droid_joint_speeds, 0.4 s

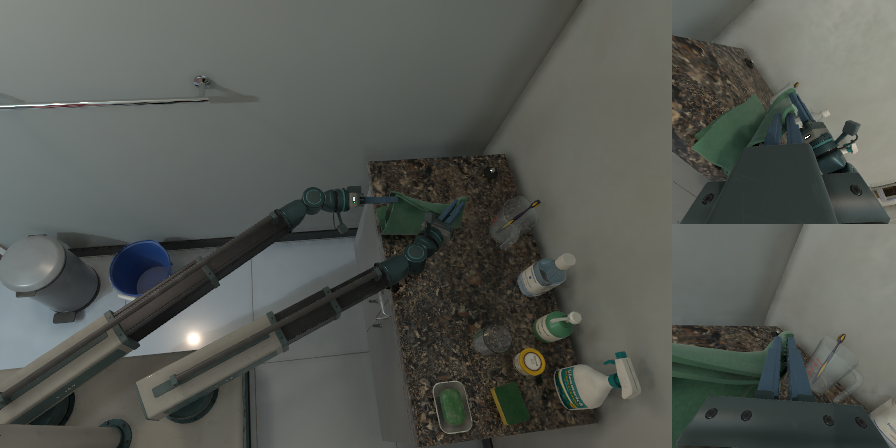R joints 67 129 129 76 -22 83, 472 -948 1007, 69 -72 -9, -66 -68 33, 8. L joints -57 212 211 80 -34 -19, 503 -757 1006, 0 -100 -10, -45 -8 89, 6. Torso joints 541. Camera -75 -443 2075, 43 -12 -90, -11 -99 7

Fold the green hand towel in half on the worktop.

[0.00, 0.000, 0.000, 0.00, 0.01, 0.01, 0.95, 0.00, 0.000, 0.000, -0.04, 0.00, 0.03, 0.91, 0.027]
